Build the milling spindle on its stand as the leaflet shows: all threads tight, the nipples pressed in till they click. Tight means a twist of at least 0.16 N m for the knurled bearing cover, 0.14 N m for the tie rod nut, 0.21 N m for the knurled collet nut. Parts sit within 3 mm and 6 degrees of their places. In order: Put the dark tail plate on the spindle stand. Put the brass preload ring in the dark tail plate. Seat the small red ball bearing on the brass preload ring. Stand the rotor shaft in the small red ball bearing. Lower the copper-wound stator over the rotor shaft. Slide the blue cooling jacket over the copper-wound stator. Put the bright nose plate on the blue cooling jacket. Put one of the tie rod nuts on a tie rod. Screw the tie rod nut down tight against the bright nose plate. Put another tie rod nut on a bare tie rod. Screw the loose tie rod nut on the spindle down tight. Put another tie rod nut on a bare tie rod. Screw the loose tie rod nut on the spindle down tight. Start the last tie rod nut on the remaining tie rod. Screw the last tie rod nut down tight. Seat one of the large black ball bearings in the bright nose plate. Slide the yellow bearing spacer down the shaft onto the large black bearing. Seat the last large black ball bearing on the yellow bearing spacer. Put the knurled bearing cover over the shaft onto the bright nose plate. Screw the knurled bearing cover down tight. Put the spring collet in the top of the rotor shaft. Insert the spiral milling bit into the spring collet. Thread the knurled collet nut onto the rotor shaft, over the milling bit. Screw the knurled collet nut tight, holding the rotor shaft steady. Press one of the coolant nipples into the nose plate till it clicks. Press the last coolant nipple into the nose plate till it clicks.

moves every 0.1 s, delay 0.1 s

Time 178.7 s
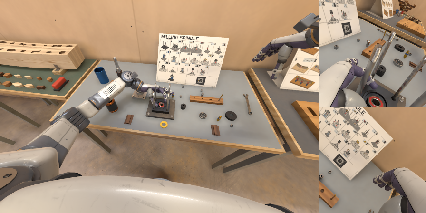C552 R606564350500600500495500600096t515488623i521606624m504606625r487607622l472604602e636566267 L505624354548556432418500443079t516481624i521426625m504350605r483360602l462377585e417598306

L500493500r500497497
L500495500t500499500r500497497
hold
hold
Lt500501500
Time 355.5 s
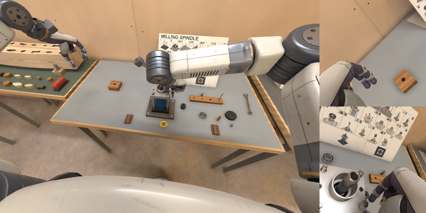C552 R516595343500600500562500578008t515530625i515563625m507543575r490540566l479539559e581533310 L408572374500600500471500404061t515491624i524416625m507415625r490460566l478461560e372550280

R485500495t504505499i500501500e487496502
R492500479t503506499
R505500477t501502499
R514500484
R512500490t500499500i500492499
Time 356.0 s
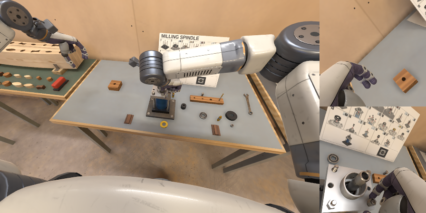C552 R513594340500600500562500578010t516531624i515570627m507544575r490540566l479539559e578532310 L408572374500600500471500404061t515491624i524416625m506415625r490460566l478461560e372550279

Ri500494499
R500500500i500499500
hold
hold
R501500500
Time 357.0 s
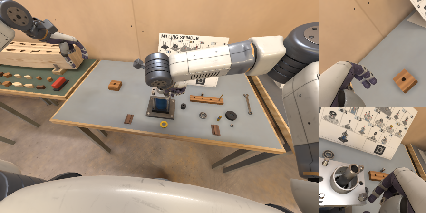C552 R516595338500600500562500578008t515530624i515563626m507544575r490540566l479539559e581532310 L408572374500600500471500404061t515491624i524416625m506415625r490460566l478461560e372550279

R503500513
R504500525
R496500524
R485500512
R484500495t505506500e486498503
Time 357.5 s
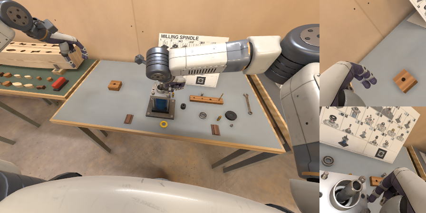C552 R515594346500600499562500578014t510524625i515563626m507544575r490540566l479539559e580533310 L408572374500600500471500404061t515491624i524416625m506415625r490460566l478461560e372550280

R490501480t505508499e494497501
R504501477t501503500e506497498
R515500486t499500500
R515500504t499499500i500492498
R508499521
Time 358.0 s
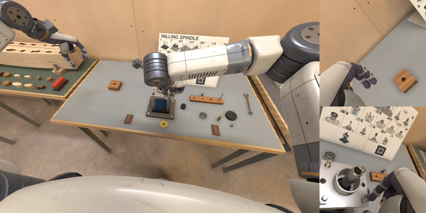C552 R515595339500600500562500578008t515531625i515565626m507543575r490540566l479539559e580532310 L408572374500600500471500404061t515491624i524416625m506415625r490460566l478461560e372550279

R495500523i500499500
R485501513i500501500
R484500495
R492500480t505507499
R505500477t502502499e506496498
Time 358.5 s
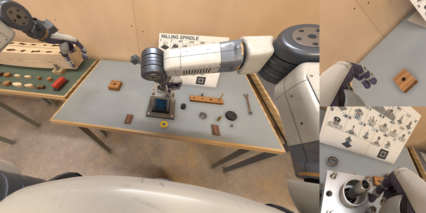C552 R512595343500600500562500578008t515530625i515563625m507544575r490540566l479539559e578533311 L408573374500600500471500404061t515491624i524416625m507415625r490460566l478461560e372550279

R515500486t501500500e514496496
R515501503t499499500i500493499e513500497
R508500521e505501499
R496501524i500499500
R485501513
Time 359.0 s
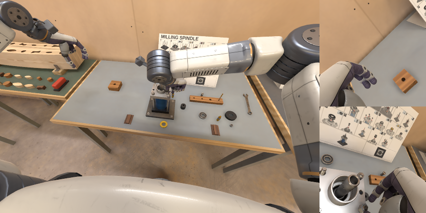C552 R517595345500600500562500578011t513527625i515563625m507543575r490540566l479539559e581533310 L408572374500600500471500404061t515491624i524416625m506415625r490460566l478461560e372550279

R484500495t505505500
R491500480t505507499
R504500477t502502500
R515500486t500501500
R515500504t499499500i500493499
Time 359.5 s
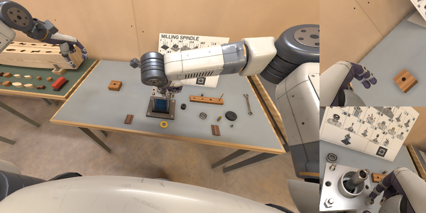C552 R514595339500600500562500578010t516531624i515569626m507543575r490540566l479539559e578533310 L408573374500600500471500404061t515491624i524416625m506415625r490460566l478461560e372550279

R508500521i500495499e505498498
R496501523i500499500
R485500513
R485499495t506505500i500501500
R492500480t505507499
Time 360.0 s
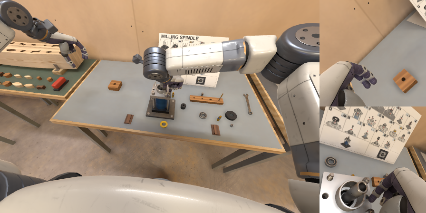C552 R513595346500600500562500578011t513527625i515563625m507543575r490540566l479539559e579532311 L408572374500600500471500404061t515491624i524416625m507415625r490460566l478461560e372550279

R504500477t502502500
R514500486t499500500
R515500504t499499500i500493499
R508500521e504500499
R496501523i500499500e492500502
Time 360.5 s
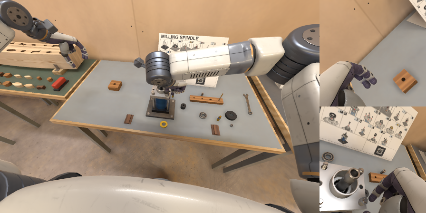C552 R516595342500600500562500578008t515530624i515563625m507543575r490540566l479539559e581533310 L408572374500600500471500404061t515491624i524416625m506415625r490460566l478461560e372550280

R485501513e483500504
R484500495t505505500e486500503
R491500480t505507499e494498501
R504500478t502502500
R515500486t500501500
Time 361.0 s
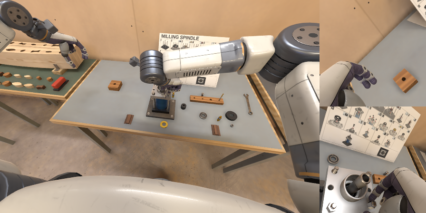C552 R512595341500600500562500578010t516531624i515569626m507544575r490540566l479539559e577533310 L408573374500600500471500404061t515491624i524416625m506415625r490460566l478461560e372550279

R515500504t499499500i500493498
R508499521i500495499
R496500523i500499500
R486501514
R490501500t506505500i500501500
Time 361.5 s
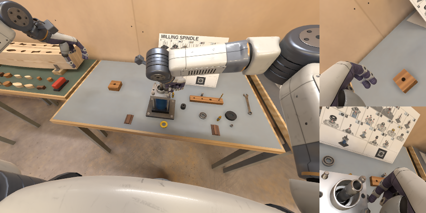C552 R515595346500600499562500578013t510525625i515562625m507543575r490540566l479539559e581533310 L408573374500600500471500404061t515491624i524416625m507415625r490460566l478461560e372550279

R500501489t506507499
R504500488t502503500
Rt500501500
hold
Rt499499500
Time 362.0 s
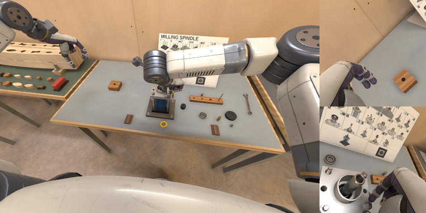C552 R514595343500600500562500578007t516531624i515563625m507544575r490540566l479539559e579533311 L408572374500600500471500404061t515491624i524416625m506415625r490460566l478461560e372550279

R500500500
hold
R498500497
R491500493
R494500490e496496500
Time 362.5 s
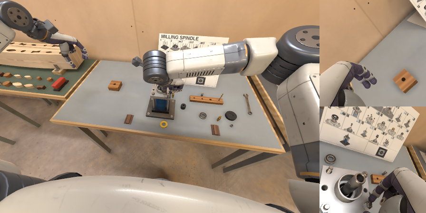C552 R514595342500600500562500578008t515530624i515564625m507544575r490540566l479539559e579533311 L408573374500600500471500404061t515491624i524416625m506415625r490460566l478461560e372550279

R506500489
R514501498i501493499
R513500514i501492499
R503500523i500498500
R489501520
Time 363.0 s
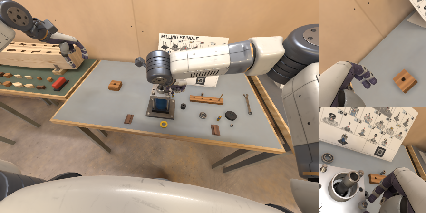C552 R517595343500600500562500578008t515530624i516562625m507543575r490540566l479539559e581532310 L408572374500600500471500404061t515491624i524416625m506415625r490460566l478461560e372550280

R483500504t502503500
R487500486t506507499i500501500
R498500477e500496499
R511500481t501501500
R516500494t500499500
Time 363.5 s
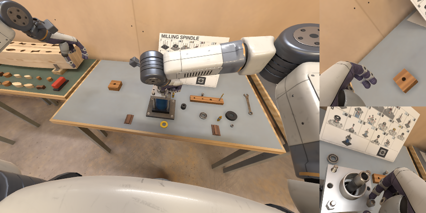C552 R513595340500600500562500578010t516531624i515570627m507544575r490540566l479539559e578533310 L408573374500600500471500404061t515491624i524416625m506415625r490460566l478461560e372550279

R513500514i500493498
R502500524i500498499
R489501520
R484500504t502503500
R487500486t506507500i500501501
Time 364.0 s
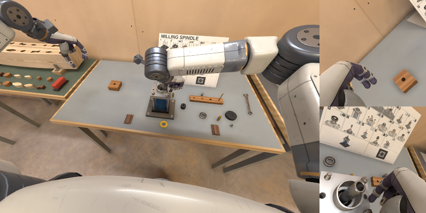C552 R514595346500600500562500578013t512525625i516563625m507544575r490540566l479539559e580533311 L408572374500600500471500404061t515491624i524416625m506415625r490460566l478461560e372550279

R497500477e501495499
R510500480t500501500
R517501494i499495499
R513500514i500492498
R502500524i500497499
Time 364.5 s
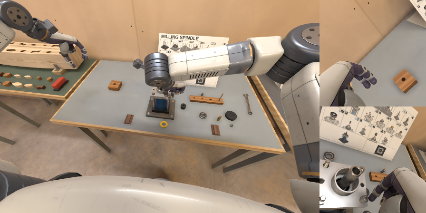C552 R516595340500600500562500578008t515531625i515564626m507543575r490540566l479539559e581532310 L408572374500600500471500404061t515491624i524416625m506415625r490460566l478461560e372550280

R489501519i500499500
R484500504i500501500
R487499487t507506499
R498500477t503504499i500501500
R511500481t501501500
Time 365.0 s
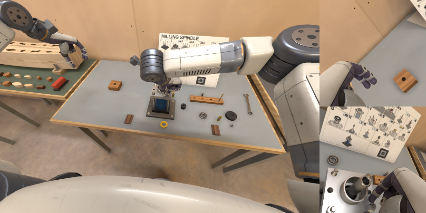C552 R512595342500600500562500578009t515530624i515565625m507544575r490540566l479539559e578533311 L408573374500600500471500404061t515491624i524416625m506415625r490460566l478461560e372550279

R516501494t499500500i500495499e515497496
R512500514i500493499e510497497
R502500524i500498500
R489500520
R484500504i500501500
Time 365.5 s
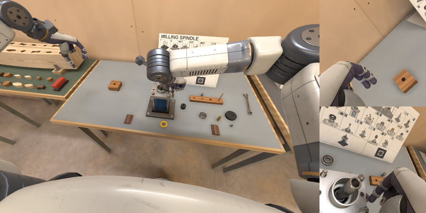C552 R516595345500600499562500578012t510526625i515563625m507543575r490540566l479539559e581533310 L408572374500600500471500404061t515491624i524416625m506415625r490460566l478461560e372550279

R487500486t507507499
R498500477
R510500481t501501500
R516500494i500494499
R513500513t499499500i500493499
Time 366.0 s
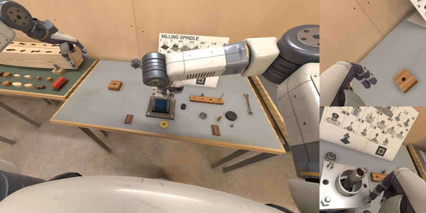C552 R515595339500600500562500578009t516531624i515566626m507543575r490540566l479539559e579533310 L408573374500600500471500404061t515491624i524416625m507415625r490460566l478461560e372550279

R502500524i500498500e499499500
R489501520e487499503
R484500505i500501500e485498503
R487500486t507507500
R498500477
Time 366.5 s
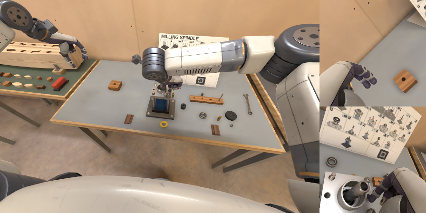C552 R513595345500600500562500578009t514528624i515563625m507543575r490540566l479539559e578533311 L408572374500600500471500404061t515491624i524416625m506415625r490460566l478461560e372550279

R510499481t501501500
R516500495
R512500514t499499500i500493499
R502500524i500498500
R489501519
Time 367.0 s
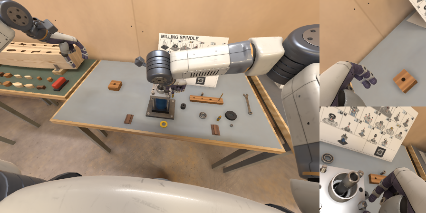C552 R517595344500600500562500578008t515530625i515563625m507543575r490540566l479539559e582533310 L408572374500600500471500404061t515491624i524416625m506415625r490460566l478461560e372550280

R486501511i500501500
R492500506t505507499
Rt502504499
Rt501501500
hold
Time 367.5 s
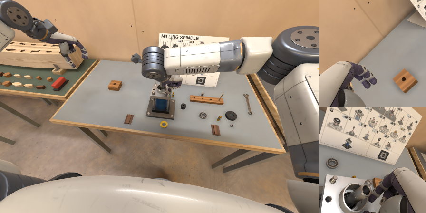C552 R513595347500600500562500578007t516531624i515563625m507544575r490540566l479539559e577534311 L408572374500600500471500404061t515491624i524416625m507415625r490460566l478461560e372550279

hold
R499500500
R499500500
R499500500
R499500500
hold
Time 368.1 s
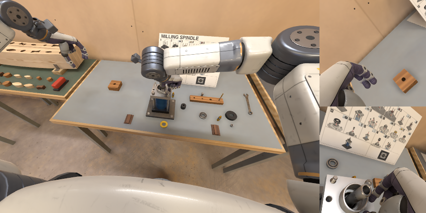C552 R512595347500600500562500578008t516530624i515563625m507544575r490540566l479539559e577534311 L408572374500600500471500404061t515491624i524416625m507415625r490460566l478461560e372550279

hold
R499500493
R498500486e501495499
R496500481
R493500480
R494501485t499500500
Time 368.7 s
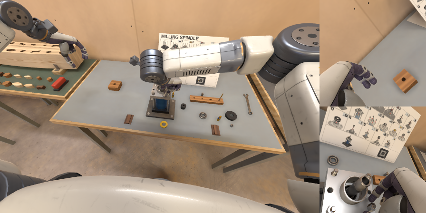C552 R512595342500600500562500578008t516530624i515565626m507544575r490540566l479539559e577533311 L408572374500600500471500404061t515491624i524416625m506415625r490460566l478461560e372550279

R497501488499500500500i500491499
Ri500485498
Ri501481497
Ri501477496
Ri501475495
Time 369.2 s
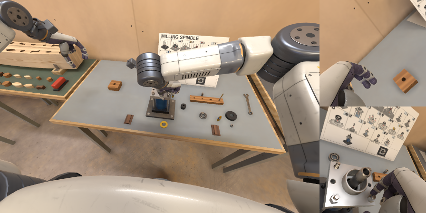C552 R510595339500600501562499578015t515530624i515578628m507544575r490540566l479539559e576532311 L408573374500600500471500404061t515491624i524416625m506415625r490460566l478461560e372550279

R499501494i502473494
R500501492i503471493e500496499
R501501489i503469492e500492498
R504500487i503468491e502490497
R506500486i504466490e505492497
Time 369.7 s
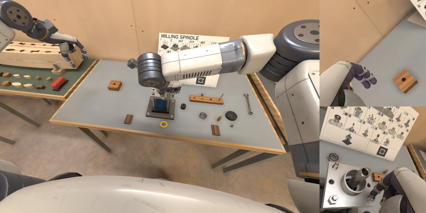C552 R511595338500600501562499578014t515530624i514575627m507544575r490540566l479539559e576530310 L408573374500600499471499404061t515491624i524416625m507415625r490460566l478461560e372550278

R505499491i505469489e507494497
R509500499i499503501
R512501508i497518507
R511501512i496519507
R501500514i498511504
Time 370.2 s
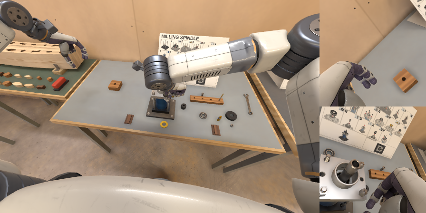C552 R516595337500600500562500578002t515530625i517552622m507543575r490540566l479539559e581528309 L408573374500600500471500404061t515491624i524416625m506415625r490460566l478461560e372550279

R491499514i499505501
R491500510
R496500505i500501500
R500500501
hold
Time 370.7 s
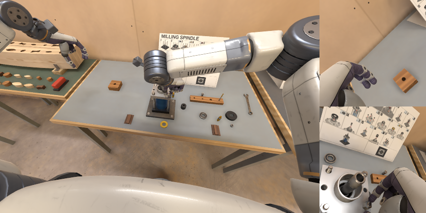C552 R515595342500600500562500578008t515530624i515563625m507544575r490540566l479539559e579529309 L408573374500600500471500404061t515491624i524416625m506415625r490460566l478461560e372550279

hold
hold
R493500496
R489500492
R498500490
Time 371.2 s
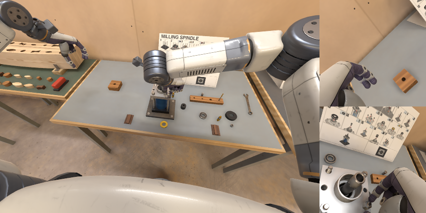C552 R514595342500600500562500578008t515530624i515564626m507544575r490540566l479539559e578529310 L408572374500600500471500404061t515491624i524416625m506415625r490460566l478461560e372550279

R510500492i501494499
R513500506i501491499
R509500521i501493499e504500499
R497501523i500499500e492500502
R486500514i500501500e486499503
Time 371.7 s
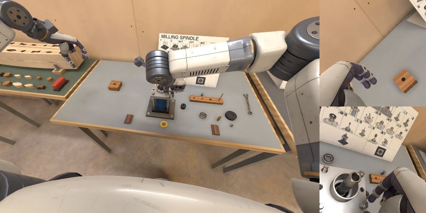C552 R516595343500600500562500578008t514530625i516562625m507544575r490540566l479539559e580529310 L408572374500600500471500404061t515491624i524416625m506415625r490460566l478461560e372550279

R486500501t506506499
R493501490t504506499
R495500481t501502500
R494499479t500499500
R494500484t499499500
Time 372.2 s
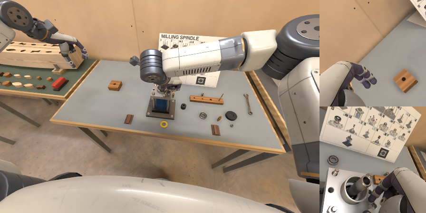C552 R511595342500600500562500578007t516531624i516564626m507544575r490540566l479539559e576529310 L408573374500600500471500404061t515491624i524416625m507415625r490460566l478461560e372550279

R497501487
Ri500487497
Ri500483497
Ri499479496
Ri499477495
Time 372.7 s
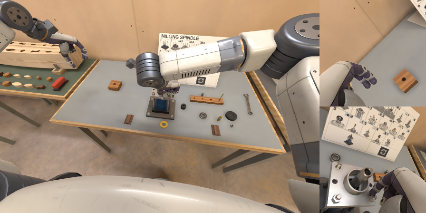C552 R510595339500600501562499579015t515530624i517577627m507544575r490540566l479539559e575529310 L408573374500600500471500404061t515491624i524416625m506415625r490460566l478461560e372550279

Ri499475494
Ri500473493
R501501491i501471493
R501501489i502470492
R502501487i503469491
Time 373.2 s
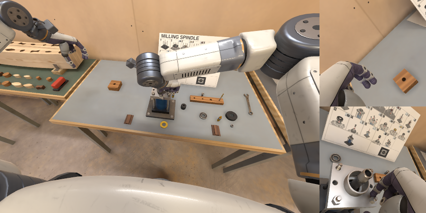C552 R510595339500600501562499579013t515530624i515574627m507544575r490540566l479539559e575529309 L408573374500600499471499404061t515491624i524416625m506415625r490460566l478461560e372550278

R505501485i503467490
R508501483i504466489
R511501481i505464489
R514501480i506464488
R516501483
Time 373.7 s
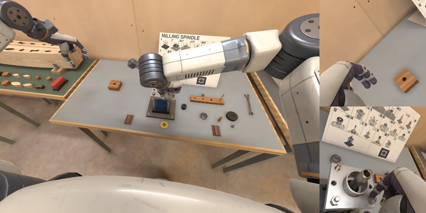C552 R512594338499600502561499579012t515530624i517572627m507543575r490540566l479539559e578528308 L408574374500600499471499404061t515491624i524416625m506415625r490460566l478461560e373550277

R516501490i505462487
R510499510i498504502
R500502519i496520508
R492502518i496522508e490499502
R492499509i498514504
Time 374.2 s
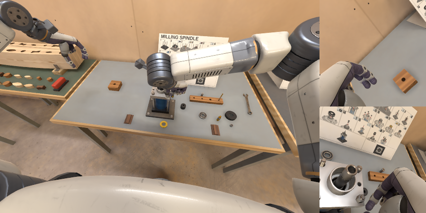C552 R517595340500600500562500578001t514530624i518549621m507543575r490540566l479539559e581529309 L408573374500600500471500404061t515491624i524416625m506415625r490460566l478461560e372550279

Ri499507502
hold
Ri500501500
hold
hold
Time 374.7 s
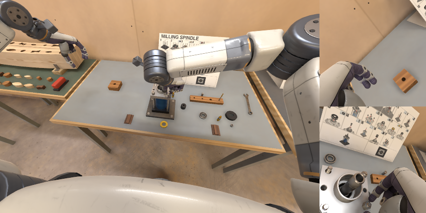C552 R514595342500600500562500578008t515530624i515564626m507544575r490540566l479539559e579529309 L408572374500600500471500404061t515491624i524416625m506415625r490460566l478461560e372550279

R500500499
hold
hold
R499500499
R494500496
